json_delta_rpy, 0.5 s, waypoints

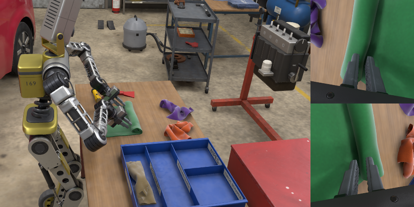R 415 -48 40, 72 14 -68, 69 0 73, 15. L 414 166 42, 73 -14 -67, -68 0 -73, 13. Base. Camera 96 -1705 1130, 24 84 -49, 97 -23 7

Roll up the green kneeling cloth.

{"right": {"position": {"x": 7.0, "y": 0.5, "z": 13.6}, "rotation": {"roll": -0.4, "pitch": 7.2, "yaw": -0.1}, "grip": 0.18}, "left": {"position": {"x": 6.7, "y": -0.8, "z": 14.4}, "rotation": {"roll": 0.2, "pitch": 7.7, "yaw": 0.0}, "grip": 0.20}}
